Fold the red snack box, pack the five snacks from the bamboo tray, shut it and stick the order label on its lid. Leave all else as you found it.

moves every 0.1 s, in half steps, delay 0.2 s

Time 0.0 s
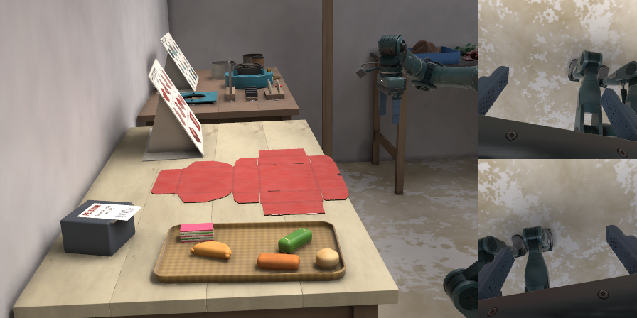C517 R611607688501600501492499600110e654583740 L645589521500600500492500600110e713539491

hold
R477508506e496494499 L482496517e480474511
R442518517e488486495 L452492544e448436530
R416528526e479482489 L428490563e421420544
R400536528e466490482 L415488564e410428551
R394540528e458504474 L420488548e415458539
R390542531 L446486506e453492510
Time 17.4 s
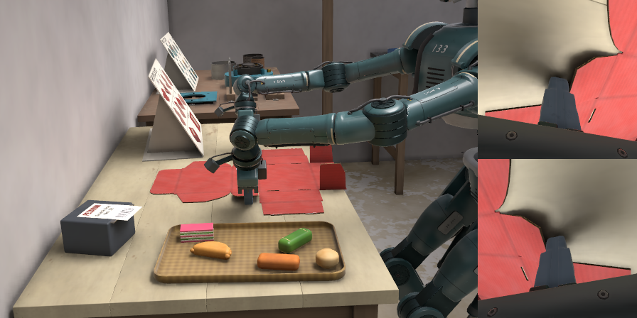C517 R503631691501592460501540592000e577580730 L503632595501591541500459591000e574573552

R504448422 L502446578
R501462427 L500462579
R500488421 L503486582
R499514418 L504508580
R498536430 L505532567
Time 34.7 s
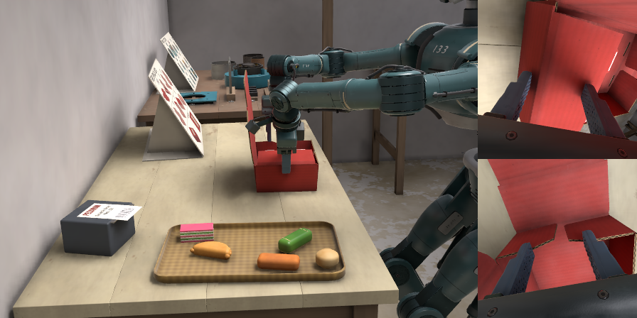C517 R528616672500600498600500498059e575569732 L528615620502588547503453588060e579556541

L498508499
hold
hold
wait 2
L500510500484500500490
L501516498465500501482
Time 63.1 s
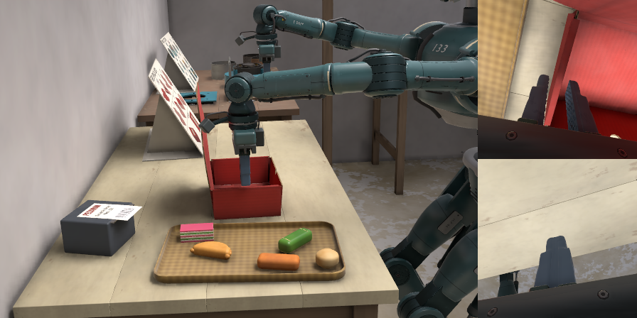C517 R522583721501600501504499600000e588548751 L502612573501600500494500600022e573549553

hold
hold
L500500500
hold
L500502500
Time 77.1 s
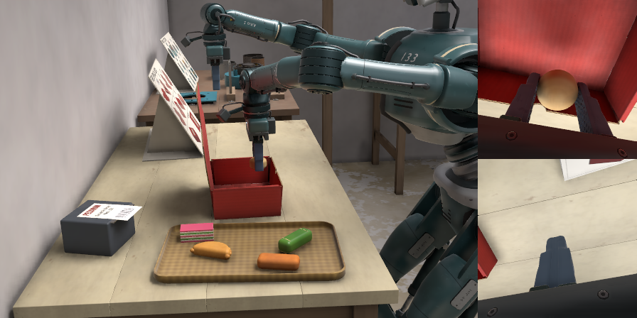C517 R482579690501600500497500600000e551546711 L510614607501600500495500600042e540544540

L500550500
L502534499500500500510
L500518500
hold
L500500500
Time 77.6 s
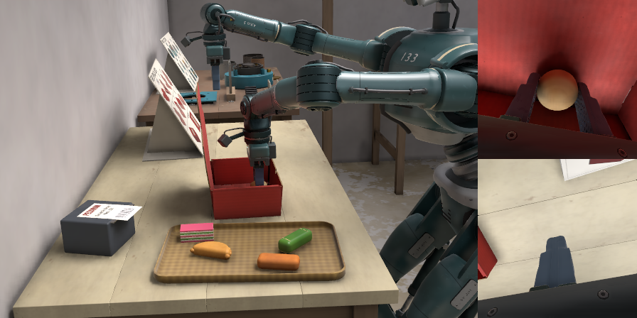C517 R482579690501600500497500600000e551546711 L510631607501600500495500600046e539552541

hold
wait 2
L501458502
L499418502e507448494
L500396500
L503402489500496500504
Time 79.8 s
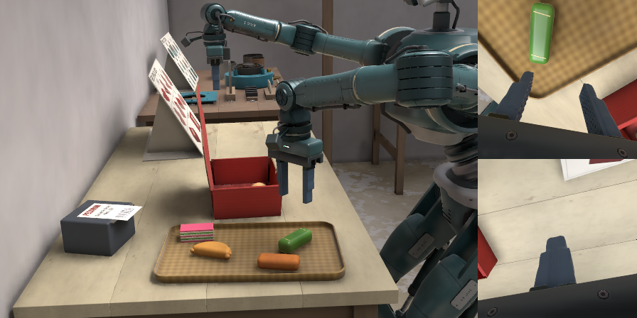C517 R483579690501600500497500600000e551546711 L528612542500600501431499572056e574540484

L498500501
L497504497500500500497
L489526482500498500496
L479550468
L479568468500498500497
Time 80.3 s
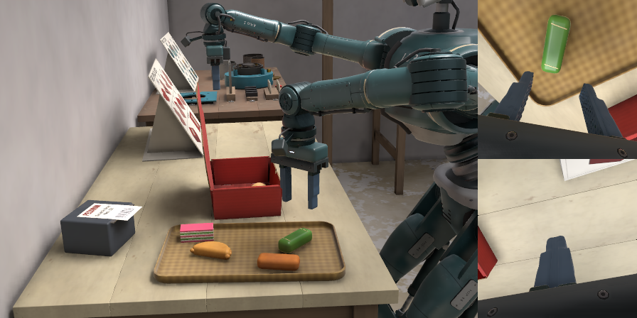C517 R483579690501600500497500600000e551546711 L529612538500600501429499570054e577541482

L487568481
L494560491
L498546499
L500526500
hold
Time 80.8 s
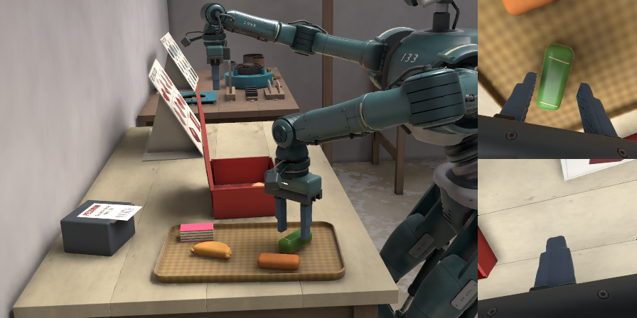C517 R482579690501600500497500600000e551547711 L525628532500600501428500569049e575547482

L500500500
L500500500500500500497
L500500500500500500509
L500500500500500500497
hold
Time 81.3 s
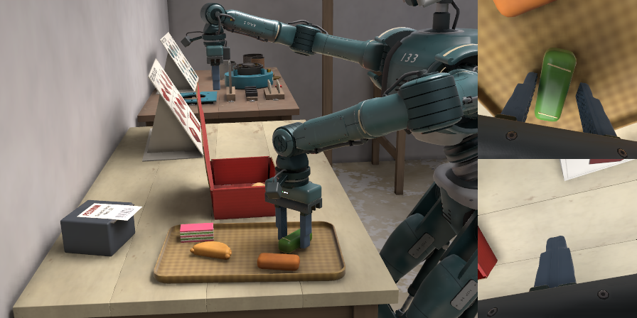C517 R483579690501600500497500600000e551547711 L525631532500600501428499569046e574549482

hold
L500500500500500500497
hold
L500500500500500500497
hold
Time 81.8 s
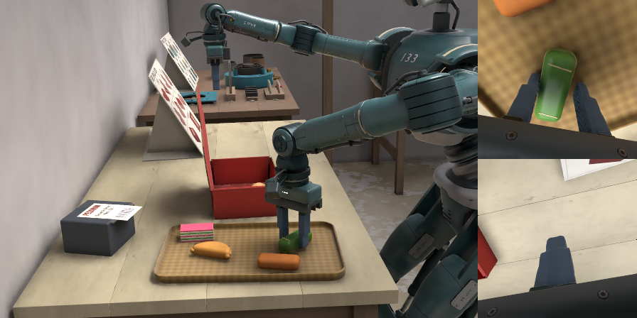C517 R482579690501600500497500600000e551547711 L525631532500600501428499569040e574549482

L500500500500500500497
hold
L500500500500500500497
hold
L500500500500500500497
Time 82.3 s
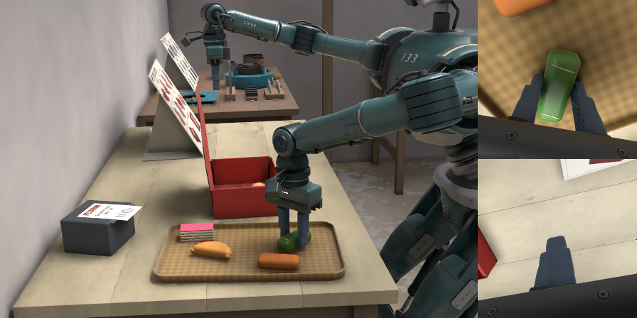C517 R483579690501600500497500600000e551547711 L525631532500600501428499569034e574549482

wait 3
L500498500500500500497
L502492499500500500496
L502472499e509484496
L501452498e513478494
L502440499e514474496
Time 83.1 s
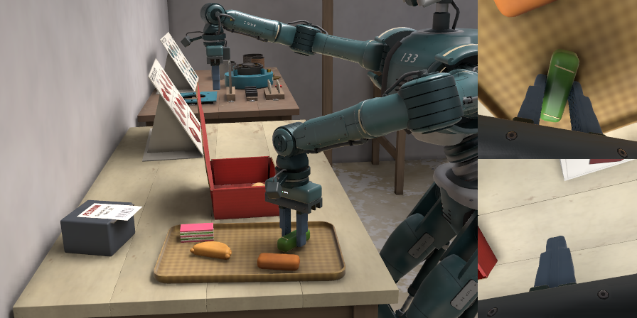C517 R482579690501600500497500600000e551547711 L525631532500600501428499569027e575549482

L502442501
L502464501
L500486500
hold
hold
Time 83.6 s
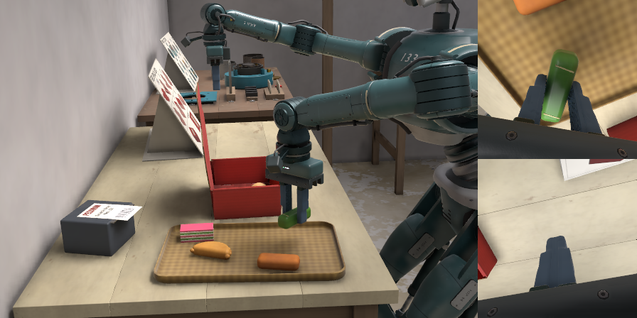C517 R483579690501600500497500600000e551547711 L525618532500600501428499569027e578543481

L481484546500514500500
L464468592500528500500
L453462614500534500500
L450464610500534500500
L450470608500534500500e428478587
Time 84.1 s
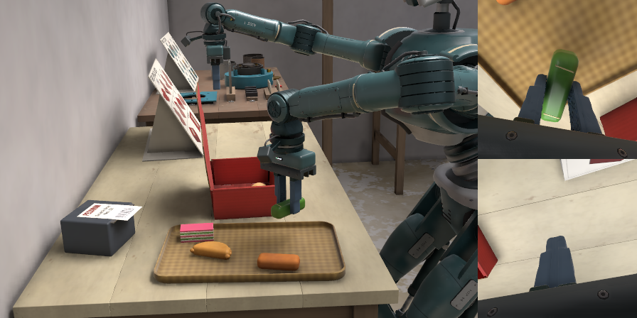C517 R483579690501600500497500600000e551546711 L522615541500600501435499576027e570541486

L451476612500534500500e432484595
L449480613501534502500e439492599
L448484615501534502500
L446490616501534502500
L442496619500536500500
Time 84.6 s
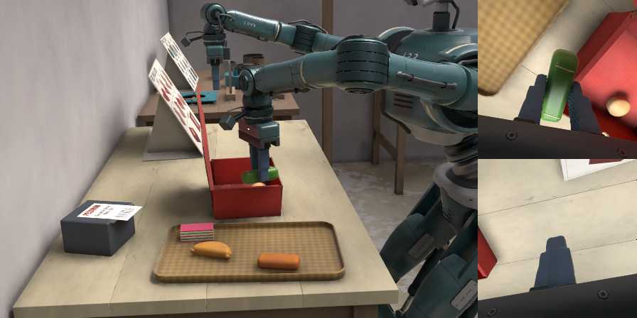C517 R482579690501600500497500600000e551546711 L510608568501600500458500591027e551537510

L442500617500536500500
L448500607502532501500
L468500566502520501500
L488500524
hold
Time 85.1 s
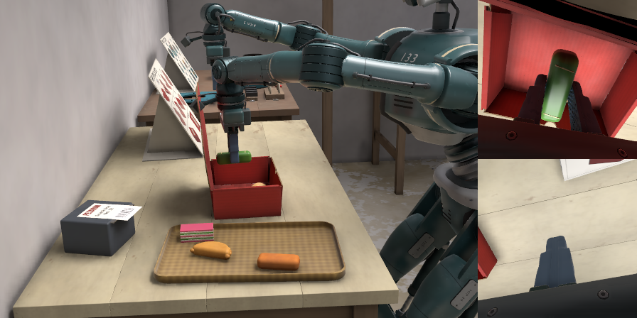C517 R482579690501600500497500600000e551546711 L495606598502600500489500599027e540542542

hold
hold
hold
L498532499
L498564501
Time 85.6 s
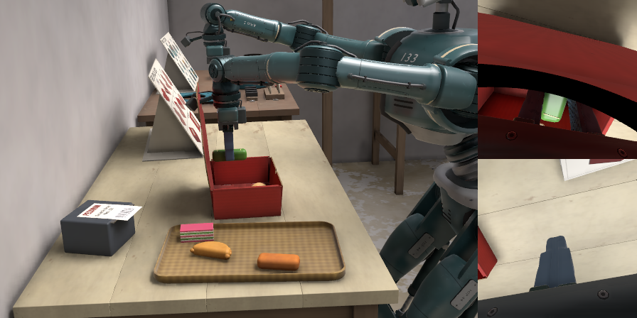C517 R482579690501600500497500600000e551546711 L493606604501600501495499600027e540543546

L501580502
L501572504
L501566504e498528509
L501562502
L502550499
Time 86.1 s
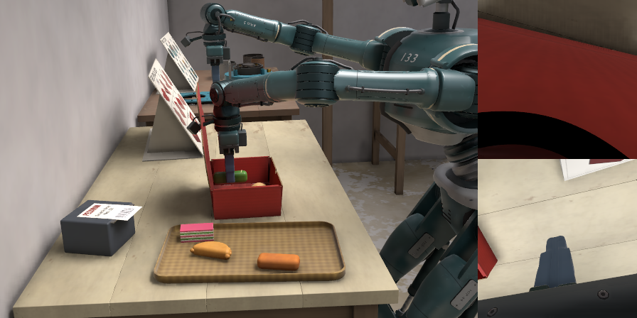C517 R483579690501600500497500600000e551546711 L492622604501600501495499600027e539551546

L501536498501500502510
L499518498
hold
hold
hold
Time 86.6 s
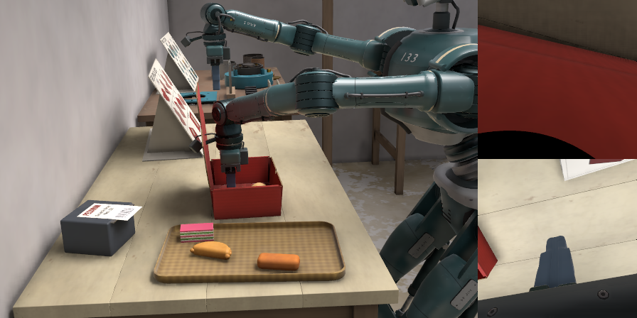C517 R483579690501600500497500600000e551546711 L493632604500600501495499600037e538556548

hold
L498452501
L496404499
L500384492
L509398481502500499519
L520420449504500499500
L530440420506500498500
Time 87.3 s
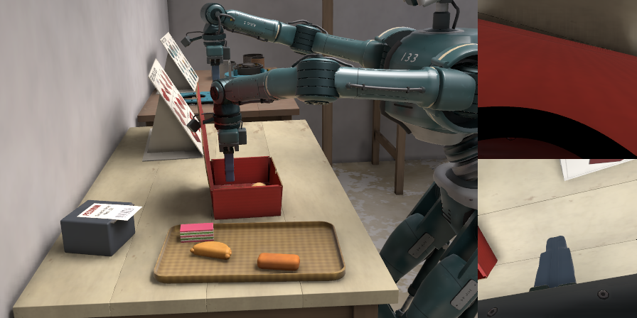C517 R483579690501600500497500600000e551546711 L492619604500600501495499600037e539548545

L533454398508500500500e532466380
L528460387510500499500e542476377
L518464379510500499500e548488384
L510468380510500499500e551498396
L503482379510500499500e552510406
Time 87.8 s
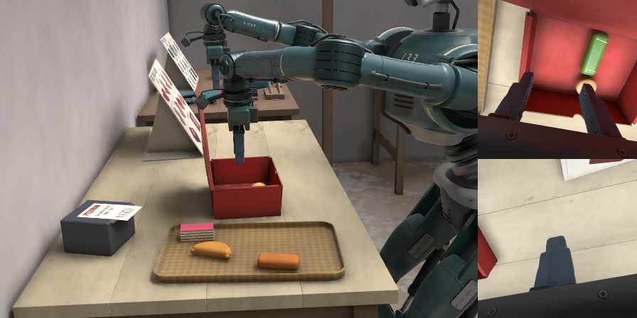C517 R482579690501600500497500600000e551547711 L499601586499600506495494600056e546538520

L495498379510502499500e551516418
L480520385510502499500
L465536398510500499500
L449546423510500499500
L432550456510500499500
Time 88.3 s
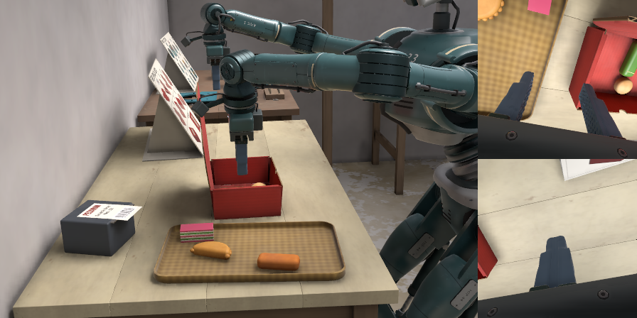C517 R483579690501600500497500600000e551546711 L500596554499599516496484599056e559541497

L413552490508500500500
L404550513508500500500
L432534518
L473514509
hold
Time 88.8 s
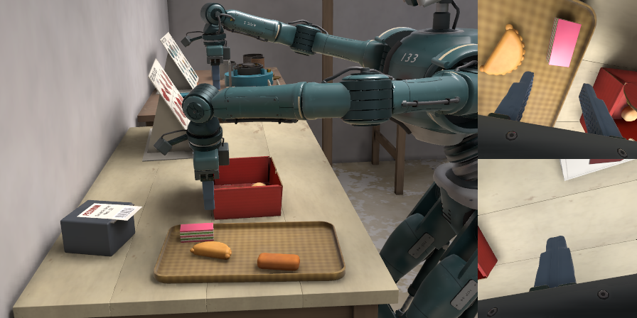C517 R483579690501600500497500600000e551546711 L480610541500596527496473596056e551551504

hold
hold
hold
L491528504
L484558510
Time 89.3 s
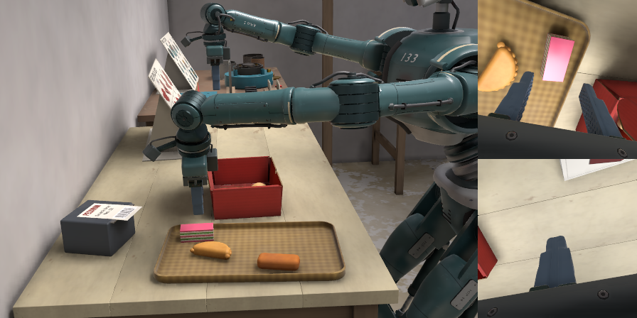C517 R482579690501600500497500600000e551546711 L477611542500596527496473596056e549553508

L485572514
L492564517
L498554515501500502500
L499542513
L500524506
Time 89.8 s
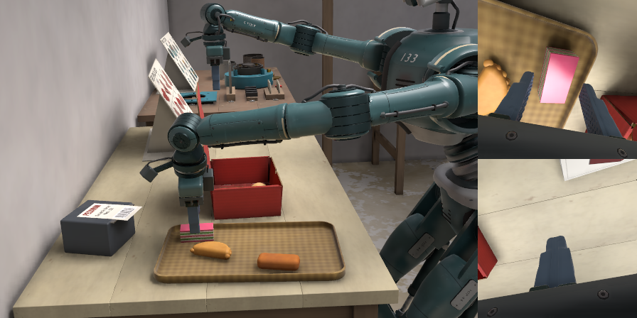C517 R482579690501600500497500600000e551546711 L474624545500596527495473596056e546560513

L501508502
hold
L500500500500500500497
L500500500500500500496
L500500500
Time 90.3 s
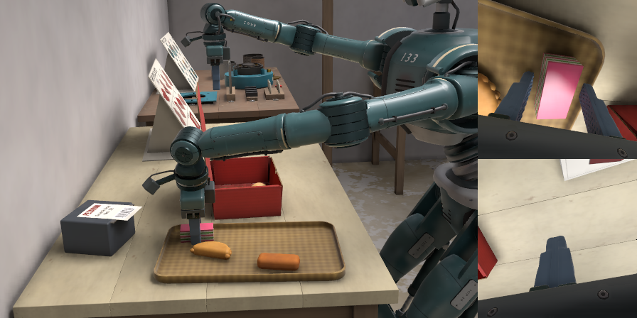C517 R483579690501600500497500600000e551546711 L474630547499596527496473596056e546563514

L500500500500500500497
hold
L500500500500500500497
hold
L500500500500500500497
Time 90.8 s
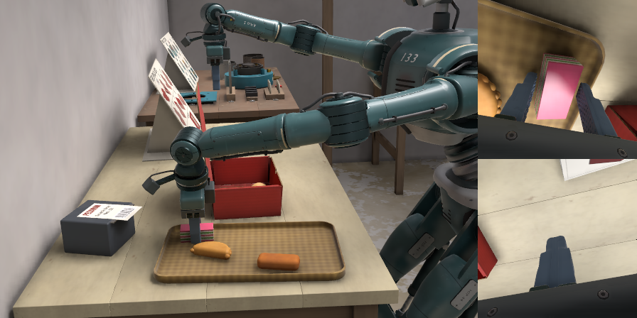C517 R482579690501600500497500600000e551546711 L474630547499596527496473596049e546563514

hold
L500500500500500500497
hold
hold
L500500500500500500497
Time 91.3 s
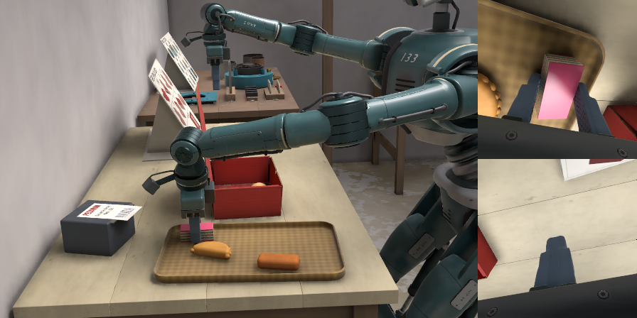C517 R482579690501600500497500600000e551546711 L474630546499596527496473596040e546563514

hold
hold
L500498500
L499492498500500500497
L500472494500500500496
L501452489e503470489
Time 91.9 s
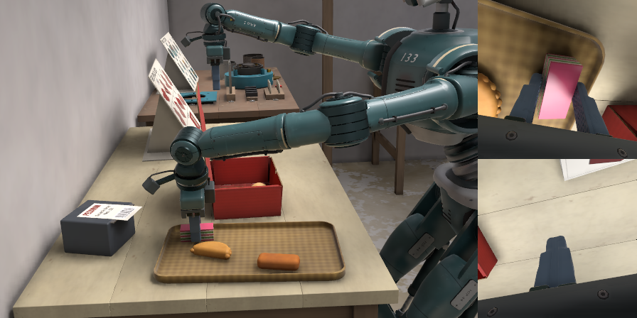C517 R482579690501600500497500600000e551546711 L474630546499596527496473596036e546563514

L501440489500500500497e505466488
L503442489e504466491
L500464494e503482495
Le502492499
L500500500
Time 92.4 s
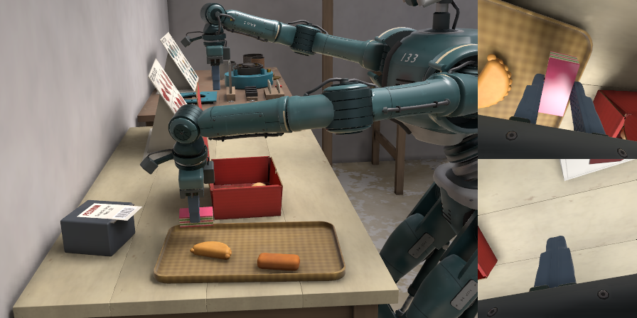C517 R482579690501600500497500600000e551547711 L475617544499596527496473596031e547556511

hold
L506494500
L539478492498500501500
L576458482496500499500
L595446475494500500500
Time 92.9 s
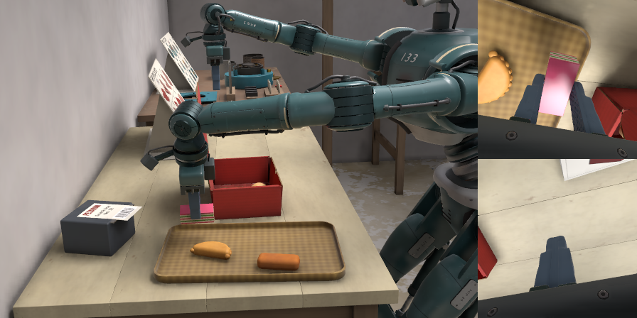C517 R482579690501600500497500600000e551546711 L476616544499596527496473596031e547555511

L595442477494500500500
L589438493493500498500
L581434516493500498500
L570434546491500498500
L562432569491500498500
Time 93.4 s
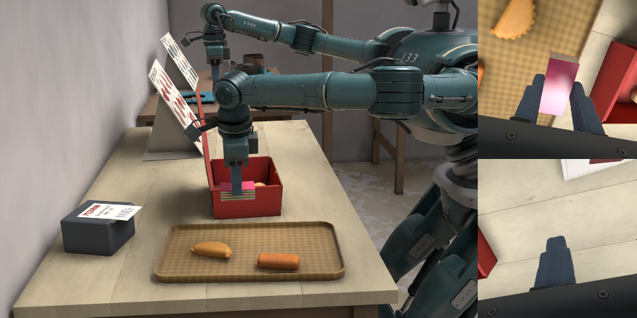C517 R482579690501600500497500600000e551546711 L497603540499598522496478598031e563546492

L550440586493500498500e487454528
L538452598493500498500
L519478603493500498500
L501500607494500500500
L488520611494500500500
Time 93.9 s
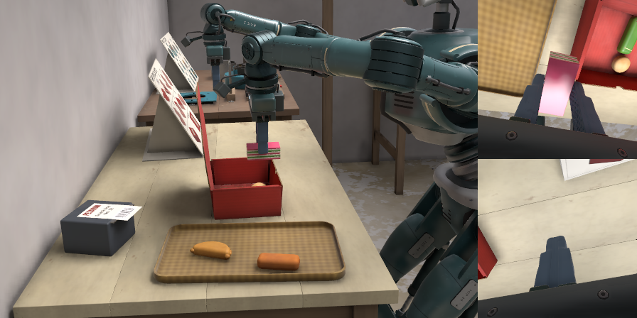C517 R483579690501600500497500600000e551546711 L512587561500599514495486599031e563535495

L479528609494500500500e444494600
L473538609494500500500
L469544610494500502500
L468548608494500502500
L466548606494500500500
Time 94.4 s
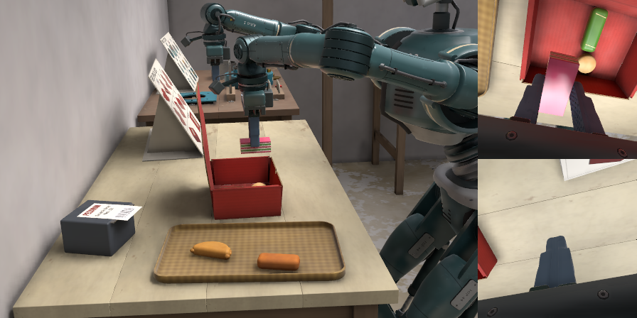C517 R483579690501600500497500600000e551546711 L507594590501600507495493600031e548533519

L462548605492500500500
L459548604492500502500
L471534572
L489514528
hold
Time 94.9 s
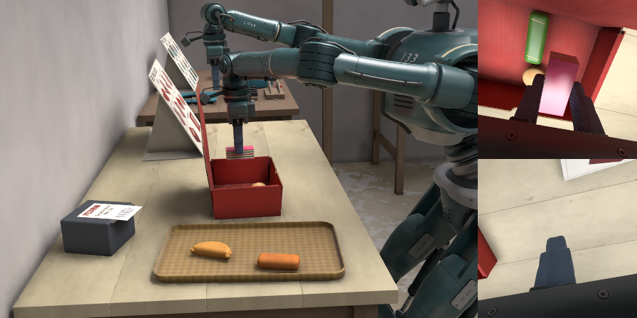C517 R482579690501600500497500600000e551546711 L498605615501600501495499600031e540542553

hold
hold
hold
L499534498
L501568498
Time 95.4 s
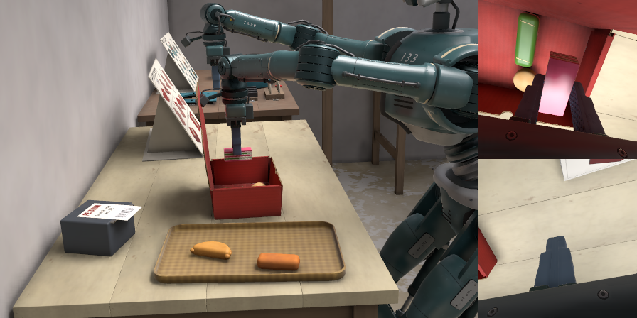C517 R482579690501600500497500600000e551546711 L497607618500600501495499600031e540544557

L503588497
L503584497e497536503
L502568499
L501548502500500500510
L498524501
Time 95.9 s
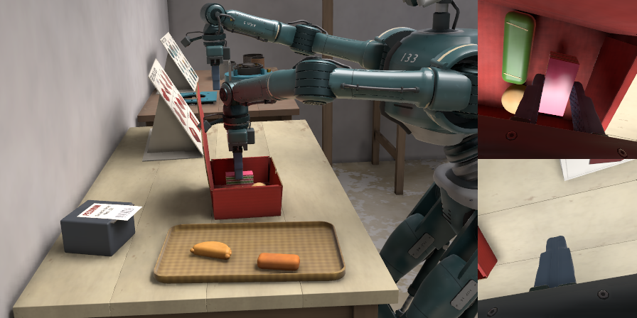C517 R482579690501600500497500600000e551547711 L498625618500600501495499600031e539552557

hold
L500500500
hold
hold
hold
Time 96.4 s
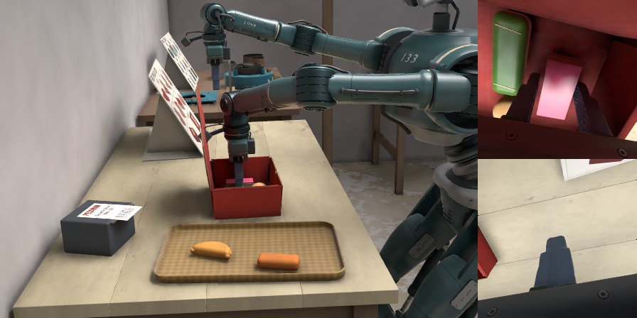C517 R482579690501600500497500600000e551547711 L497630618501600501495499600041e539556558

L499454502
L499410502500498500500
L504398493500490500500
L513416478499480498515
L526444448500456500500
L539472419500434500500
